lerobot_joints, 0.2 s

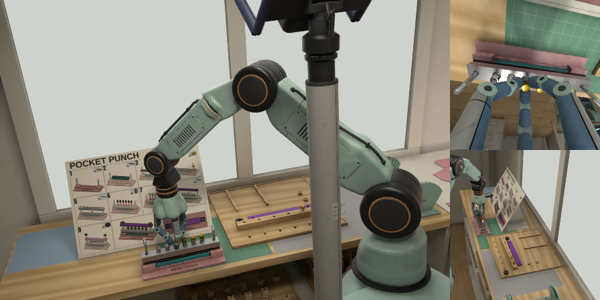R joints -40 42 88 -4 48 164, 433 358 83, -1 -1 -100, -54 -84 2, 9, tips 0 -12 147, 12 7 147, -11 6 147. Torso joints 322. Base. Camera -601 646 787, 84 -38 -38, -44 -90 -7
{"j1.pos": -39.6, "j2.pos": 41.5, "j3.pos": 88.1, "j4.pos": -3.7, "j5.pos": 48.3, "j6.pos": 164.5, "grip.pos": 7, "thumb_x.pos": 0.0, "thumb_y.pos": -12.1, "thumb_z.pos": 146.9, "index_x.pos": 11.9, "index_y.pos": 6.6, "index_z.pos": 146.7, "middle_x.pos": -10.8, "middle_y.pos": 6.5, "middle_z.pos": 146.8, "t1.pos": 322.1, "forward.pos": 0.0, "left.pos": 0.0, "turn_left.pos": 0.0}

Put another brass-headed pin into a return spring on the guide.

{"j1.pos": -39.6, "j2.pos": 41.5, "j3.pos": 88.1, "j4.pos": -3.7, "j5.pos": 48.3, "j6.pos": 164.5, "grip.pos": 8, "thumb_x.pos": 0.0, "thumb_y.pos": -14.1, "thumb_z.pos": 146.9, "index_x.pos": 13.9, "index_y.pos": 7.6, "index_z.pos": 146.7, "middle_x.pos": -12.8, "middle_y.pos": 7.5, "middle_z.pos": 146.8, "t1.pos": 322.1, "forward.pos": -0.1, "left.pos": 0.1, "turn_left.pos": 0.0}
